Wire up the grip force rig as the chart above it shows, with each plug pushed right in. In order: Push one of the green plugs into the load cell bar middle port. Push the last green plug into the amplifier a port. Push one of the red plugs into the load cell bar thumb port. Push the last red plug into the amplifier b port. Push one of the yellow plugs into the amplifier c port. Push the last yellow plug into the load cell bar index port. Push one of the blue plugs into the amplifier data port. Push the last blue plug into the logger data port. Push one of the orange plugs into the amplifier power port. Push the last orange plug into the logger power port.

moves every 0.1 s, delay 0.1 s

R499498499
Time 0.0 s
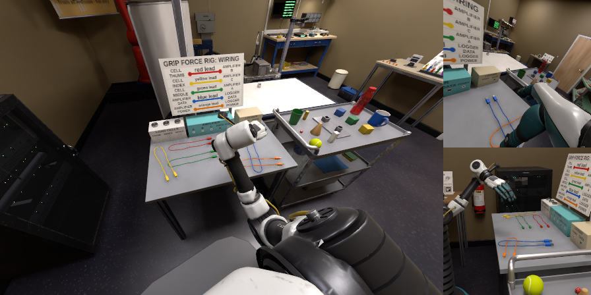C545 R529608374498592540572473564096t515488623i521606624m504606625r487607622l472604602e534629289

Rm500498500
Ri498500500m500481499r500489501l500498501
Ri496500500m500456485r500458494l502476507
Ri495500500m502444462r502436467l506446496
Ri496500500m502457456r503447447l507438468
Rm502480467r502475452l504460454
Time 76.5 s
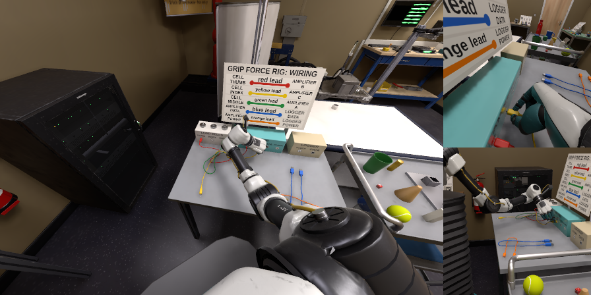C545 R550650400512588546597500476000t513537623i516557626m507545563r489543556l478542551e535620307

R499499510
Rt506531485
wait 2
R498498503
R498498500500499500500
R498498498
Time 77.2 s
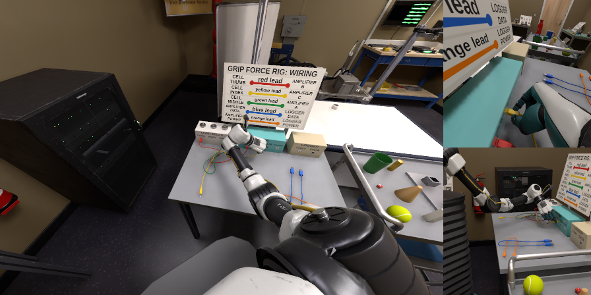C545 R550650401512588547597500476000t512537623i516557626m507545563r489543556l478542551e535620307

R498498496t505524490i506472487
R498498496t501509498i502490497
Rt499499500i500501500
Rt499497500i500503500
Rt499495499i499504499
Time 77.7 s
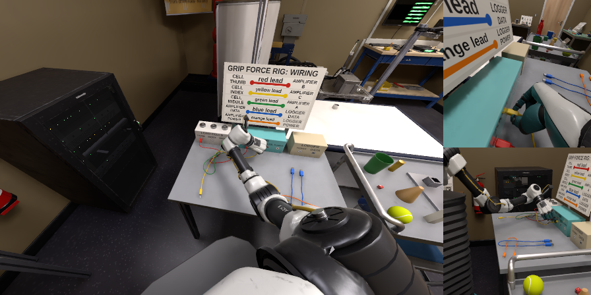C545 R550650399512588546597500477002t513536624i516559627m507545563r489543556l478542551e535620305

Rt500491500i499508499m500498503r500498503l500499504
Rt501494501i499508499m500497505r501497504l500499503
Rt502497501i500504499m500500506r500498507l501498506
R500497498t502499501i500501500m500500504r500499505l501500503
R500491493501497500500i500499500r500500504l500500503
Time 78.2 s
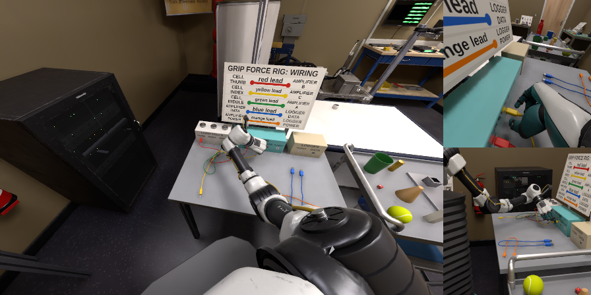C545 R550650399511588546597500477012t514528624i515567625m507543568r490540562l478540555e536620305

R498484487501493501500m500500502l500500502
R494478478501487502500m500500502r500500502
R490476471500482502500m500500502r500500502
R488479470499477502500m500500502l501500501
R487485474497473502500m500500502
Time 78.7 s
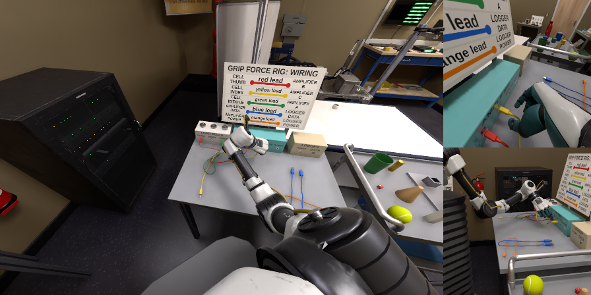C545 R547642390500588548600502496013t515527625i515567625m507543571r490540565l478540558e545626294

R487490481496471501500m500500502
R488493486496471499500m500500502l500499501
R488496489496471498500m499500502
R488497491495471498500
R487498493495471498500
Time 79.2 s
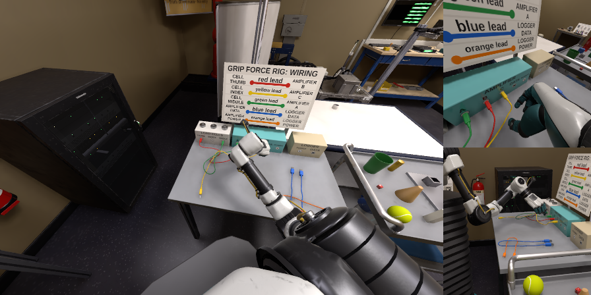C545 R540639382479591537590503544013t515527625i515567625m506543574r490540566l479539559e560626285

R486499494494471498500
R486500494494470498500
R486500494494471498500
R486500494494471498500
R485500495494471498500
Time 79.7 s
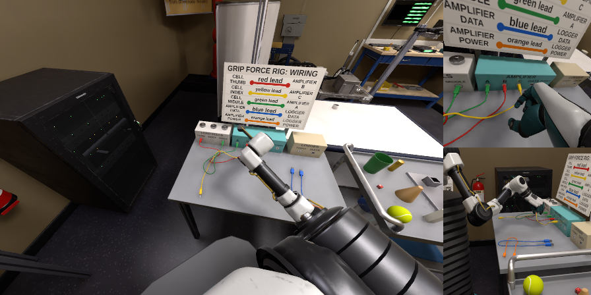C545 R533640378470594514558507581013t515527625i515567625m506543574r490540566l479539560e574619286

R485499495494471499500
R485498495494472499500
R487498493494472500500
R487498493494471500500
R488498491494471501500
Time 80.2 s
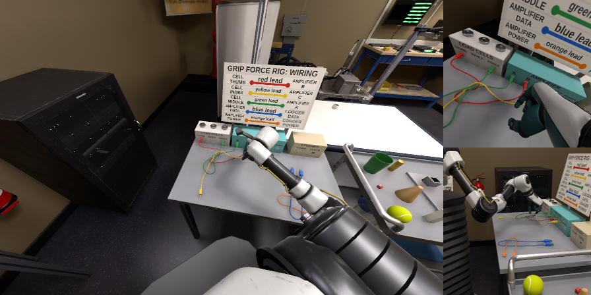C545 R527640375471595489513516598013t515527625i515567625m506543574r490540566l479539560e582611291

R488498491494471502500
R490499489494472504500
R491499488494472505500
R491498487494472505500
R491498486495472506500
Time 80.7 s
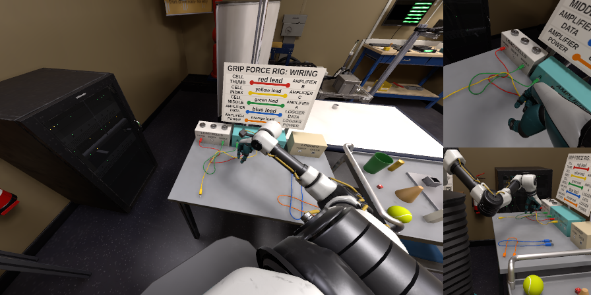C545 R522640369477591466464525590013t515527625i515567625m506543574r490540566l479539560e585604297

R491499484496472507500
R492499482496472508500
R492499481497472509500
R492499480497472510500
R491498479497472510500
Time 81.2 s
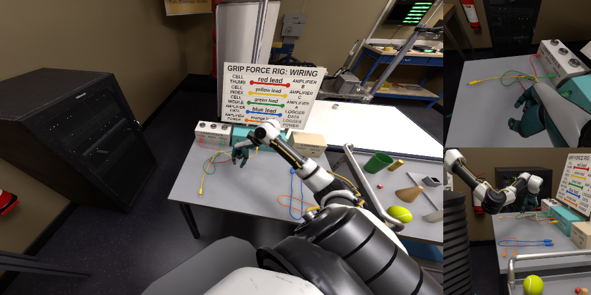C545 R518640360486586451423522561013t515527625i515567625m506543574r490540566l479539560e582604300

R489498478498472510500
R488499478498473511500
R488499478498473511500
R489499479498475510500
R491498483499479509500
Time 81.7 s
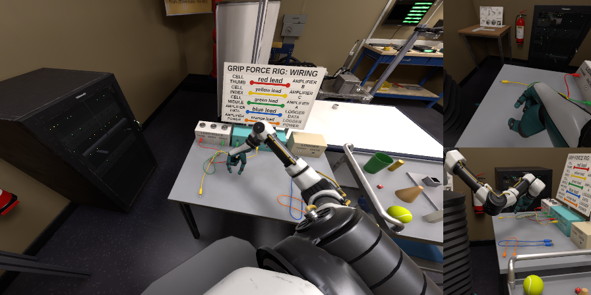C545 R513640349496583444402507518013t515527625i515567625m506543574r490540566l479539560e573610303

R494498489499487506500
hold
hold
hold
B502503500
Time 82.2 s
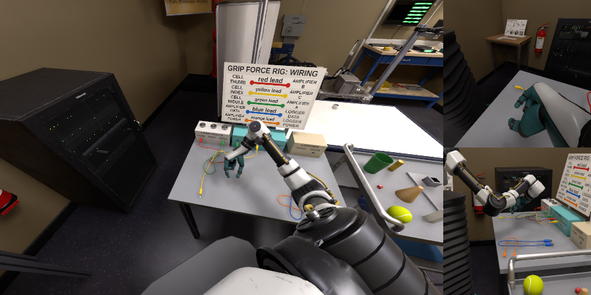C545 R512640346499582443400500502013t515527625i515567625m506543574r490540566l479539560e569611303

B509512500
B518525500
B526536499
B530543499
B533547500
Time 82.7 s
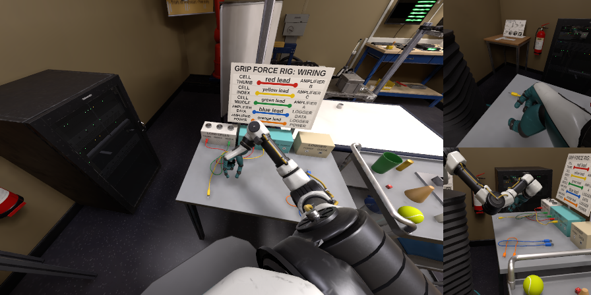C545 R510640345498582443400500502013t515527625i515567625m506543574r490540566l479539560e567612303

B531545500
B527538500
B519527500
B509513500
hold
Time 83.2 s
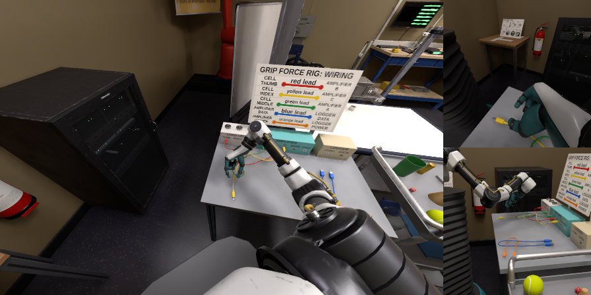C545 R514640345499582443400500502013t515527625i515567625m506543574r490540566l479539560e574611303

hold
hold
hold
hold
hold
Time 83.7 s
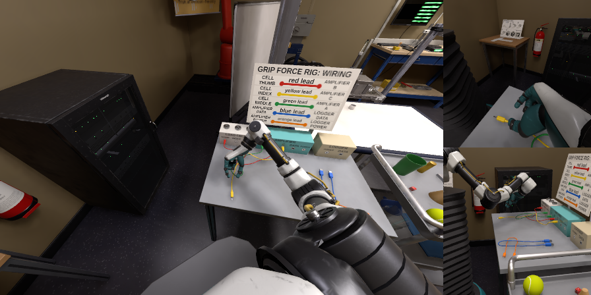C545 R511640345499582443400500502013t515527625i515567625m506543574r490540566l479539560e569611303

hold
hold
hold
hold
R499505494
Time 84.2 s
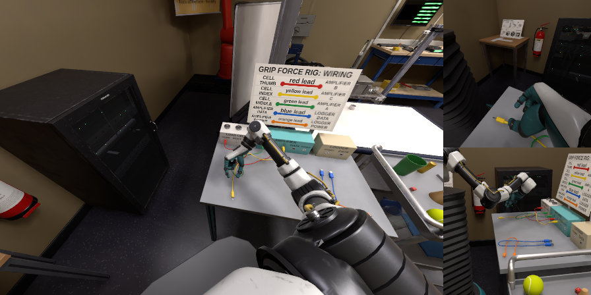C545 R512640346499582443400500502013t515527625i515567625m506543574r490540566l479539560e569611303

R499512489
R499520484
R499525482
R499527482
R499524484
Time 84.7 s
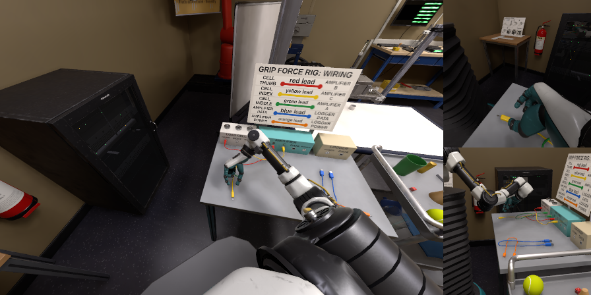C545 R512650339499582442400500502013t515527625i515567625m506543574r490540566l479539560e571615297

R499521488
R499517491
R500513495
R499509497
hold
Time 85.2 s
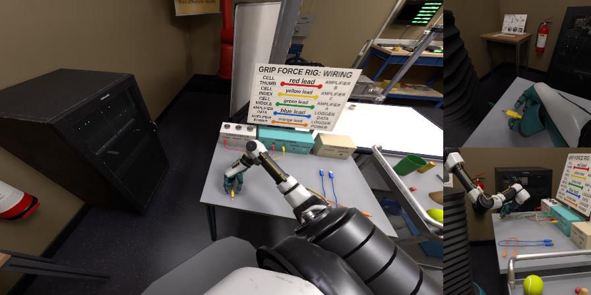C545 R512659335499582443400500502013t515527625i515567625m506543574r490540566l479539560e570618293

hold
hold
R500499499499500500500t499505500i500495500
hold
R499499500499500500500t499505500i500495500
R499499500499500500500t499506500i500495500
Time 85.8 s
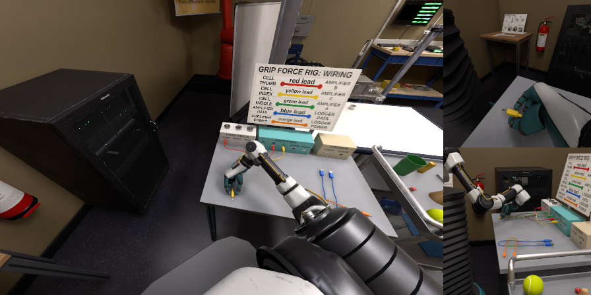C545 R512659335499581442400500502006t516531625i515563625m506543574r490540566l479539560e569619293

R499499500498500500500t499505500i501495500
R499499499t499505500i501495500
R499499499499500500500t499504499
R499497499499501500500t500507498i501494498r500500499
R499490500499503499500t501514495i502488495m501500497r500500497l501500498
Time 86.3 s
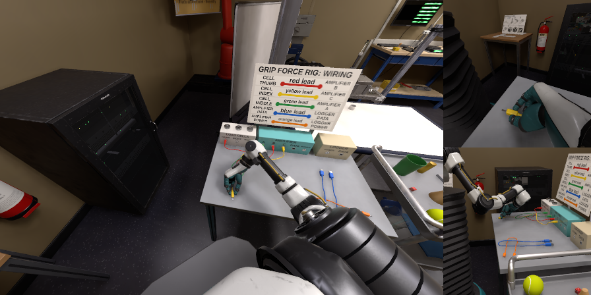C545 R511659335498580440400500503001t516535625i516559626m506543574r490540566l479539560e568619293

R499481503499506498500t501513495
R498472511499511497500t500508497i500493497m500500497r500500497l501501497
R497468520500516495500t500507498m500500497r500500497l501500497
R498473526500521493500i501492498m500500497
R501482528499526491500t501507498m500500497r500500497l500500498
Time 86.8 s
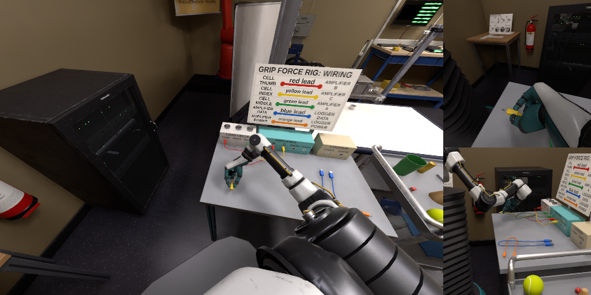C545 R511647342491580440403507524000t515536624i516559625m506543570r490540561l479539556e575612297

R502492527498528490500t501508498m500500497r500500497l500500498
R502496526498529490500m500500497l500500498
R500499524499529490500i501492497m500500497r500501498l500501498
R500500523500529490500m500500497
R499500522502529491500t502509497m500501498r500501499l500501499
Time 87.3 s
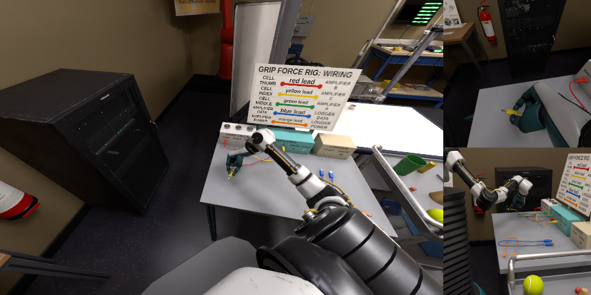C545 R511646356476581446428523566000t515536625i516558625m507544565r490541558l479540553e579610296

R499500522503529492500m500501498r500501499l500501499
R499499520504529492500t502511496i501490497
R499498518504529493500t501512496i501488496r499501499l500501499
R500498516504530495500t501513495i502487495r499501499
R500498515504530496500t501514495i502485494
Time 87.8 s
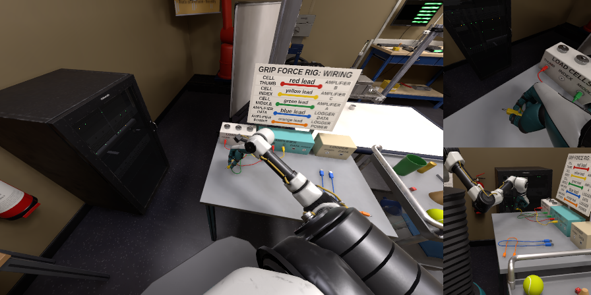C545 R511646367464587466472525593000t516537624i516559625m507545563r490542557l478541552e576615292

R501498513504530497500t501516494i503483493r500501499
R503499512504530498500i503484494r500501499
R504499511504530499500
R505500510504530499500
R506500510504531500500
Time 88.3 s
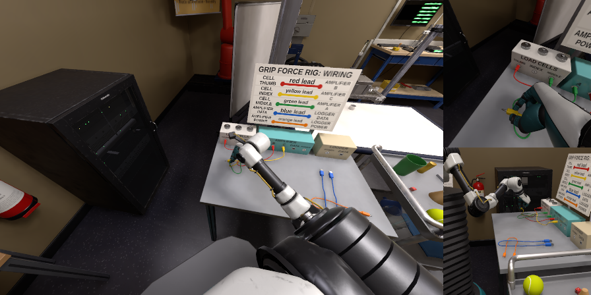C545 R513646374455589493522519596000t516537624i516558625m507545563r490543556l478542551e565624286

R506500509504531500500
R506499509504530501500
R506499509503530501500
R506500509503530501500t502514495i502486495
R505500509504530501500t502515494i502485494
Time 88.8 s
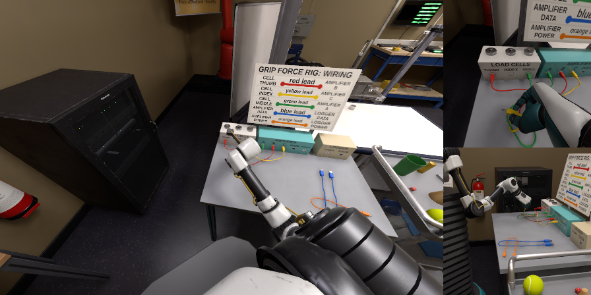C545 R517646380457588521567515573000t516537624i516558625m507545563r490543556l478542551e549631282

R504500510504530501500t501516494i502484494
R503499511504530501500
R502500511504530500500t501513496i503486495
R500500512504530499500t501515495i503484494
R499500515505530498500t501513496i502486495m500501499
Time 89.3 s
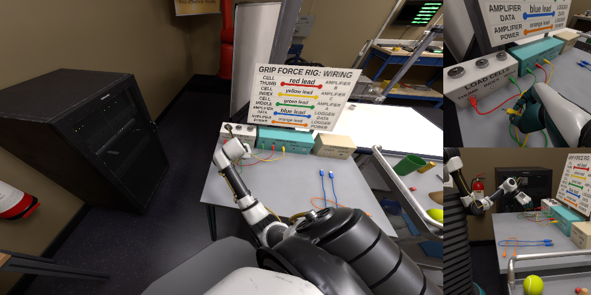C545 R519646387474585546594512531000t517537624i517558625m507545563r490543556l478542551e532631285

R498501518506529496500t501512496i501488495
R497505520506528494500t500506498i500493498
R498508522505526493500i501493498
R499508522504519494500t500507498m500499501
R501506520503512496500
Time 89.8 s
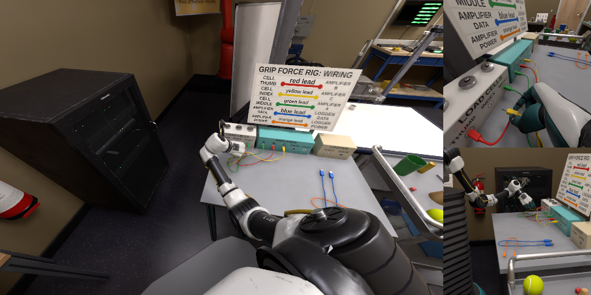C545 R520649398505581558599502487001t517536624i516559625m507545562r490543556l478542551e517623298

R502503515502506497500
R502500510501504498500
R501499504
R500498501
hold
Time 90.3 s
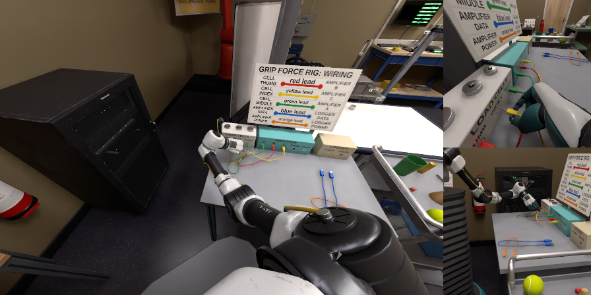C545 R521651403512580559598500481001t517536624i516559625m507545563r490543556l478542551e514618304

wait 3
R499498501500498500500t500508498i501491497
R499498503499497500500t500509497i502490496
R500498503t500510497
R500498502
R500498502i501490497m500501499
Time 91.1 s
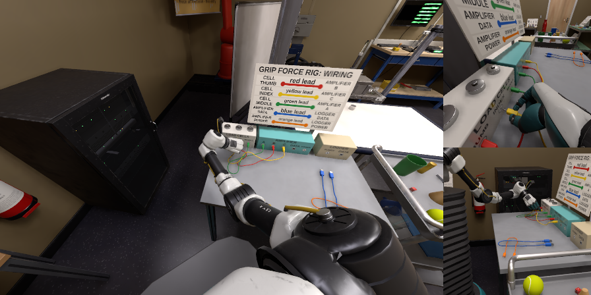C545 R521651404510581558599500483000t517536624i516558625m507545563r490543556l478542551e514618305

R500498502
R501498503
R500498503
R500497504500501500500
R500498504t501511496i502489496
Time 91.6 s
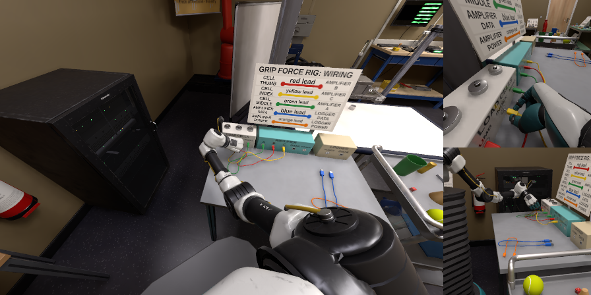C545 R521651406510581558599500483001t516536624i516558625m507546562r490543556l478542551e514616307

Rt501513495i502486495
Rt503515495i503484494
Rt503518494i503482493
R499498499500501500500t502510497i502489496
Rt502513496i502487495
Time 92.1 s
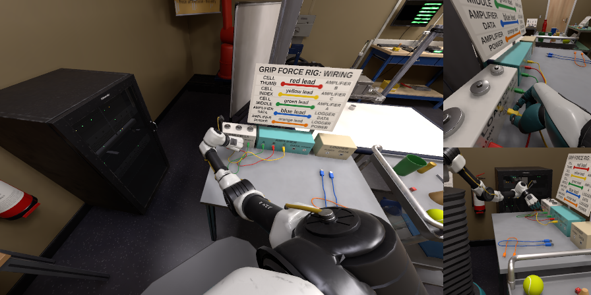C545 R521651407511581558598500482000t515537624i516557625m507545562r490543556l478542551e514615307

Rt502508497i501491497
R500498499
R500498500t502513496i502486495
R500498501t503515495i503485494
R499498502501501500500
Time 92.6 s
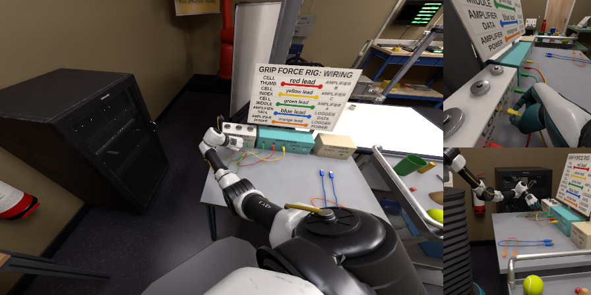C545 R521651407511581558598500481000t516536624i516558625m507545562r490543556l478542551e513615308

R499497503t503519493i503481492
R499497504500501500500t504522491i504478490
R499498505500501500500t504525489i505475488
R499498506501502500500t506528487i506472486
R498498507t506531486i506469484
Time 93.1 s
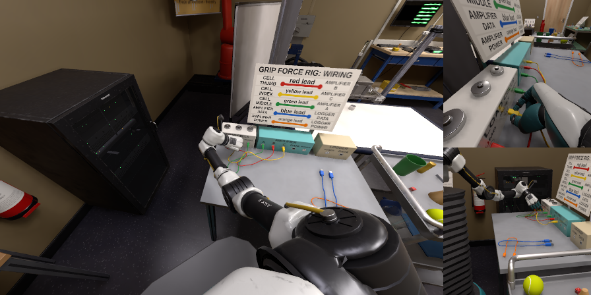C545 R521651408513581557598499479000t515537624i516558625m507545562r490543556l478542551e512613310

R498498507501501501500t507532484i507468482
R499498508
R499498509t508531485
R499498510
R499498510t506531484i507467483
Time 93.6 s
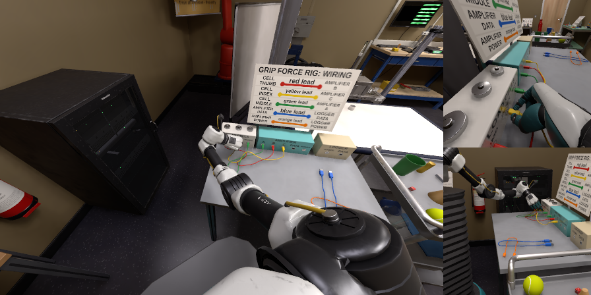C545 R521650410513581557597500477000t514539623i516559625m507545562r490543556l478542551e512611313

R500498511
hold
hold
hold
R499498504501500500500
R499498501500500500500
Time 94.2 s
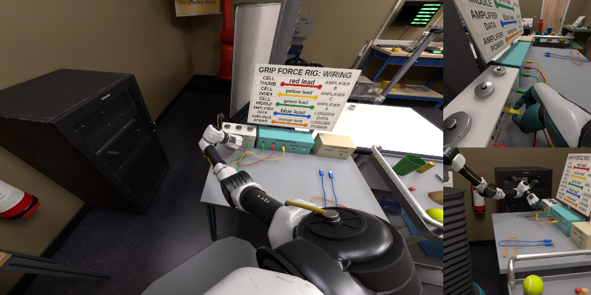C545 R521650411513581557597500477000t511540623i516560626m507546562r490543556l478542551e512610313

R499498498
R499498496t505523490i505473488
R499498496t501508497i501491497
Rt499499500i500501500
Rt499497500i499503500
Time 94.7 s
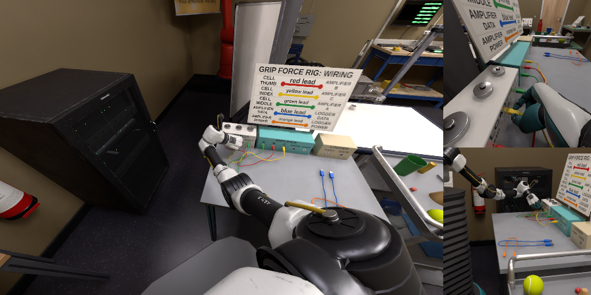C545 R521650409514581557597500477000t513538623i516560626m507546562r490543556l478542551e512612311

Rt499496500i499505500
Rt501491500i500506499m500499505r500500503l500499502
Rt502492501m500498507r500499503l501498505
Ri500501500m500497506r500498507l500499504
R500497498t502495501i500502501m500499505r500499504
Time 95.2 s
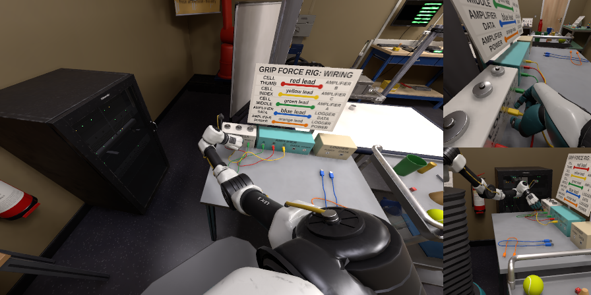C545 R521650409513581557597500477011t513529624i515567625m507544568r490542559l478540554e512612311

R499491494m499501504r500500504l501499503
R498483488i500501500m499501504r500500502
R499477478499498500500r500500502l501499503
R502475469498496500500m500500502r500500502
R508480459496493500500r500500502
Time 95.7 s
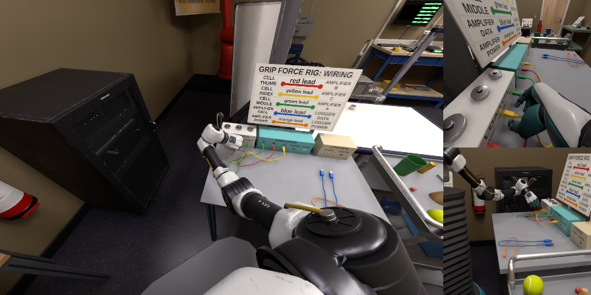C545 R521644403512582556598500479015t515526625i515569626m506543573r490541564l479539558e514618304

R512486454495490501500m500500501l500500501
R513493454494489501500r500499501
R513496458494490500500
R511498464494491500500
R509498469495493500500
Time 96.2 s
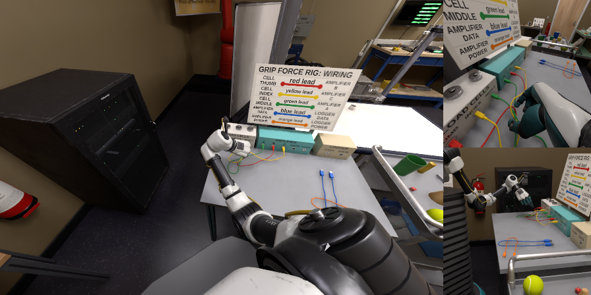C545 R526640382502586550600500495015t515526625i515569626m506543574r490540566l479539559e524629288

R507499476
R505499480499498499500
R502499488
R500498495
hold
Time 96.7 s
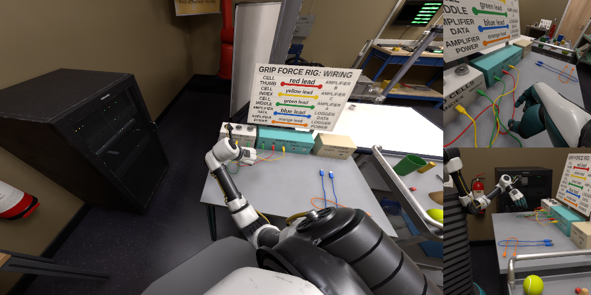C545 R528640373500588547600500501015t515526625i515569626m506543574r490540566l479539559e527632281

hold
hold
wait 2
R499499500
hold
hold
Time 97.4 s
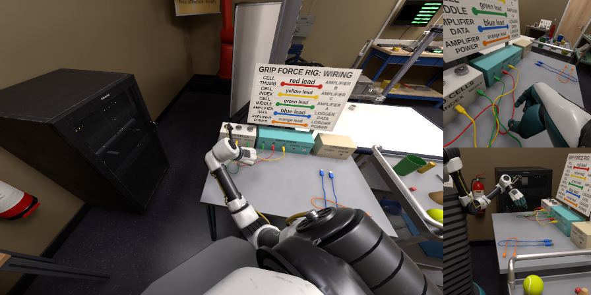C545 R528640373500588547600500501015t515526625i515569626m506543574r490540566l479539559e527632282

R500498499
hold
B499498498
B497494493
B494487485
B491479477
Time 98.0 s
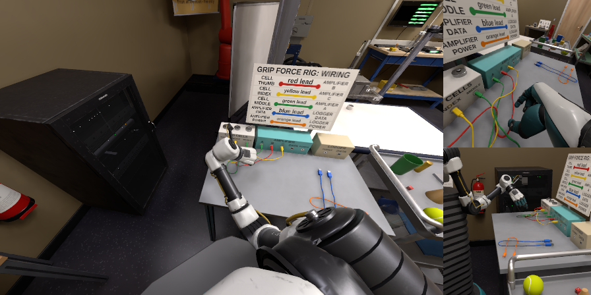C545 R529640373500588547600499501015t515526625i515569626m506543574r490540566l479539559e529632282

B488472470
B485467465
B483464460
B482461457
B481460456
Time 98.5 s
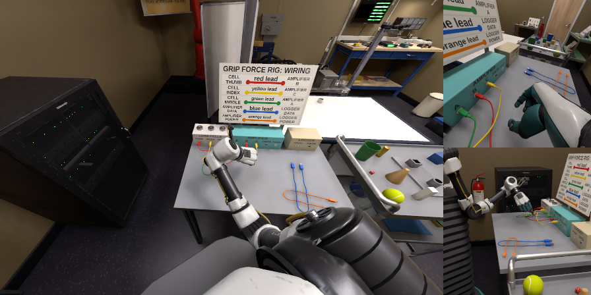C545 R529640373500588547600500501015t515526625i515569626m506543574r490540566l479539559e527632281

B481460456
B481461456
B483463459
B485468464
B488473471
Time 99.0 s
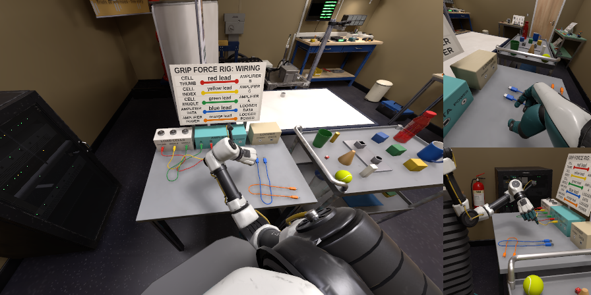C545 R528640373500588547600500501015t515526625i515569626m506543574r490540566l479539559e525632281

B491479477
B494486484
B497494492
hold
hold
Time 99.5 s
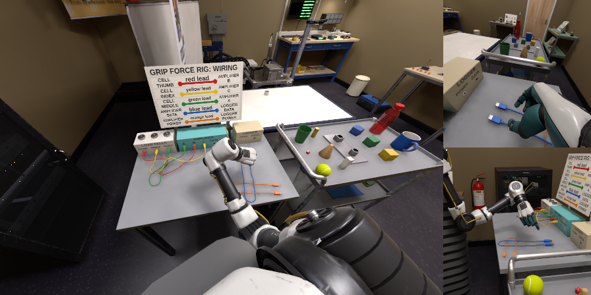C545 R528640373500588547600500501015t515526625i515569626m506543574r490540566l479539559e525632281

hold
hold
hold
hold
hold
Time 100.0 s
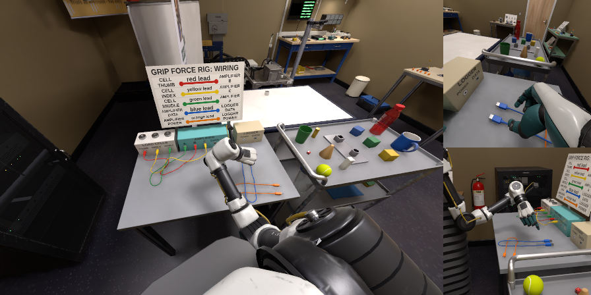C545 R528640373500588547600500501015t515526625i515569626m506543574r490540566l479539559e527632282

hold
R499505503
R498512509
R498520514
R498523517
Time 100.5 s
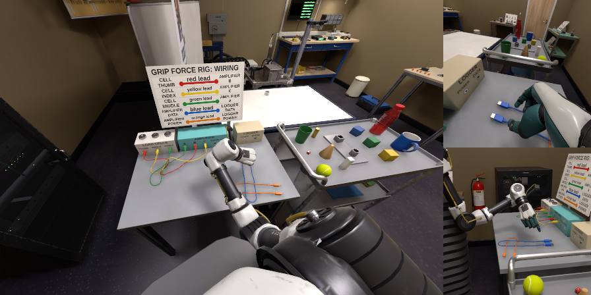C545 R528645376500588547600500501015t515526625i515569626m506543574r490540566l479539559e527631283

R498525516
R497524513
R498521509
R499517506
R499512503
